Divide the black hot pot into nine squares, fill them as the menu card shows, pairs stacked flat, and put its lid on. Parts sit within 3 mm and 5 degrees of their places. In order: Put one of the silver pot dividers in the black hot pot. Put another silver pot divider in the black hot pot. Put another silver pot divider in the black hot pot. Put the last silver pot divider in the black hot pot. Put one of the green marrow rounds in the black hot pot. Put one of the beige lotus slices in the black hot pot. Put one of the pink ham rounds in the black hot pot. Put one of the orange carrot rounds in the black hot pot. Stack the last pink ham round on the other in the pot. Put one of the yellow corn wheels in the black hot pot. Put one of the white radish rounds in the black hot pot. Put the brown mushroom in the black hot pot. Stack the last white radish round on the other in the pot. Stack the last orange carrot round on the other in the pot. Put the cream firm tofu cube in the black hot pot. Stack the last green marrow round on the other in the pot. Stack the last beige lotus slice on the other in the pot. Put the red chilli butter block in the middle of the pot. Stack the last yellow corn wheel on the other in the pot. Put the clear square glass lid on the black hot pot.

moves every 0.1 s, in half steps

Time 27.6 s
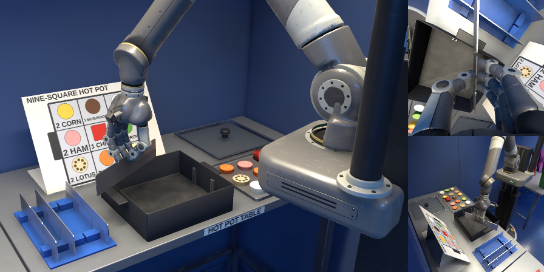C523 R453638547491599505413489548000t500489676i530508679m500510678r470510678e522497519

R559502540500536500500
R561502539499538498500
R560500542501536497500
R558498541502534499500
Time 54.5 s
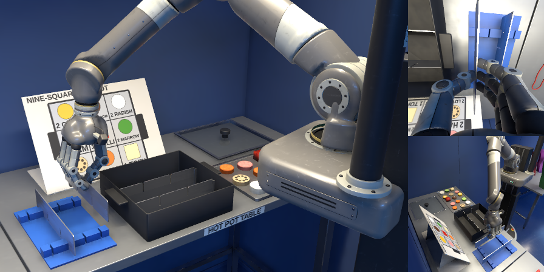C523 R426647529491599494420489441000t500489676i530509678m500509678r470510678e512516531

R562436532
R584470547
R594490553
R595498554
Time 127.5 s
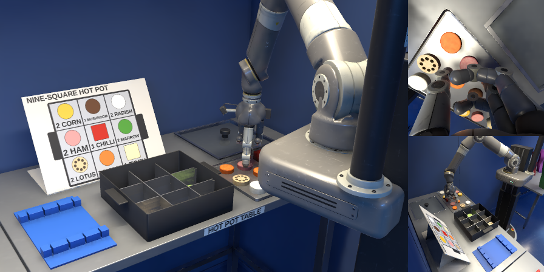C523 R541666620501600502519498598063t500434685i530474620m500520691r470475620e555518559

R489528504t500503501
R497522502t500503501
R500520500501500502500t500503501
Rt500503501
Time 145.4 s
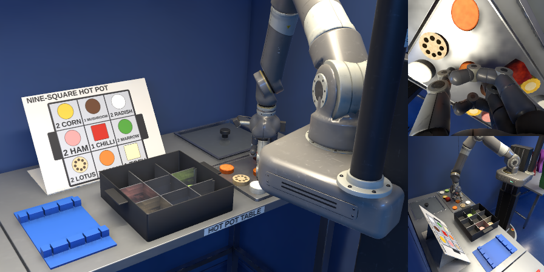C523 R553671608500600501519499598053t500442686i530474619m500518691r470475619e560516559

R498498501t500503501
Rt500503501
R498498501t500504500
Rt500504500
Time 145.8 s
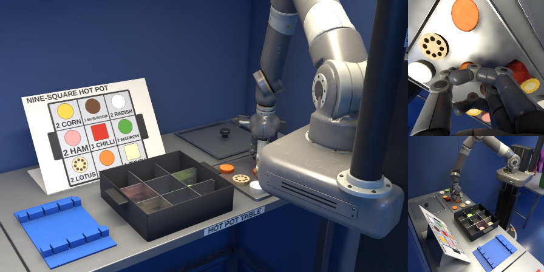C523 R552671608500600501519499598050t500445687i530474619m500518691r470475619e560516559

Rt500504500
Rt500503500
Rt500503500
Rt500503500
Rt500503500
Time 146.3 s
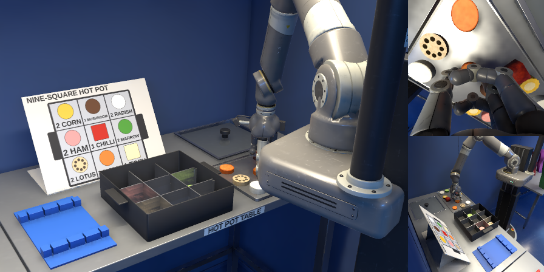C523 R552671608500600501519499598046t500450687i530474619m500519691r470475619e560516559

Rt500503500
hold
Rm500501500
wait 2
R500480500
R500458500e510470481
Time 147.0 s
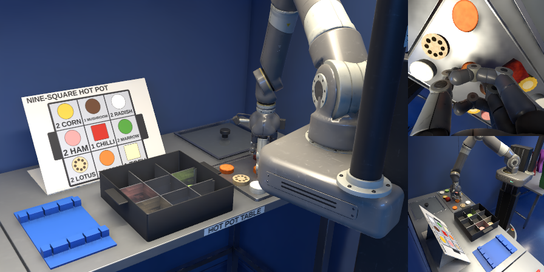C523 R552668608500600501519499598045t500451687i530474619m500519691r470475619e560515558

R500434500e513454470
R498418497
R485410486
R470416467497498499500
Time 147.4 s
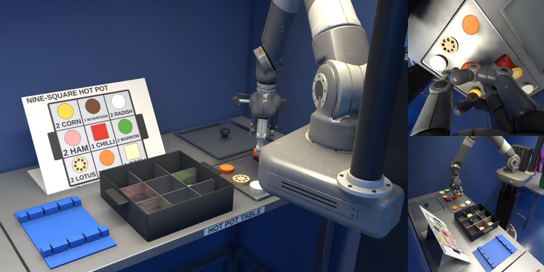C523 R551652607500600502519498598045t500451687i530474619m500519691r470475619e562503549

R453444444496498500500
R438476427
R430492420
R427496419497498499500
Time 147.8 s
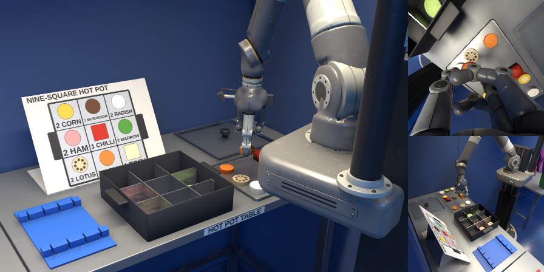C523 R536644590500600500518500598045t500451687i530474619m500519691r470475619e556494538

R428498417
R429500418497498502500
R431502417
R432502419
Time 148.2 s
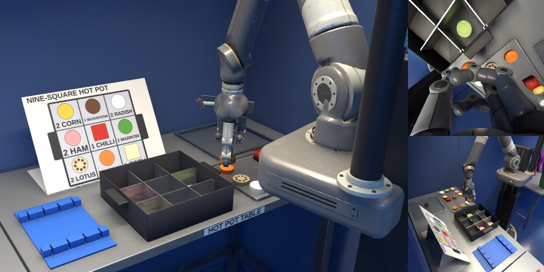C523 R521644572500600499517502599045t500451687i530474619m500519691r470475619e547490530

R431500417497498499500
R430500420
R430502420497498502500e469496469
R429502418e470498471
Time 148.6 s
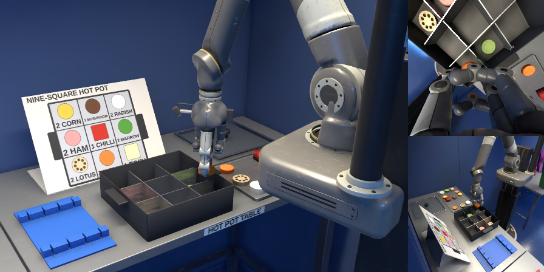C523 R505645554499600497516503599045t500451687i530474619m500519691r470475619e539489522

R429500418e465500467
R432502424497500499500
R451512445
R473520472498498501500
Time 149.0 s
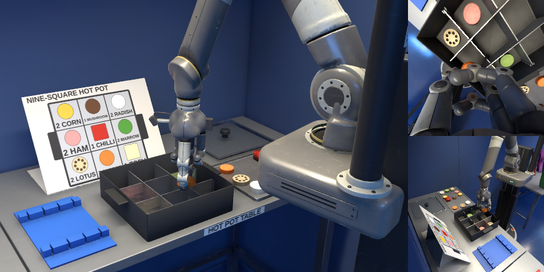C523 R492646540500600496515504599045t500451687i530474619m500519691r470475619e530490515

R491516492
hold
hold
hold
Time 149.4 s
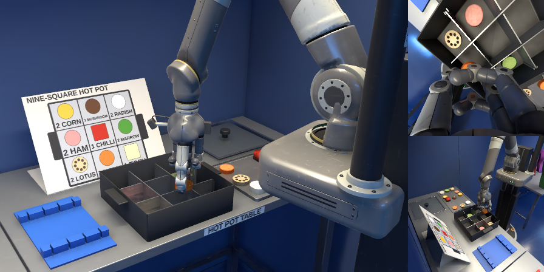C523 R492648539500600496515504599045t500451687i530474619m500519691r470475619e529491516

hold
R500514500
R499532498
R498548501
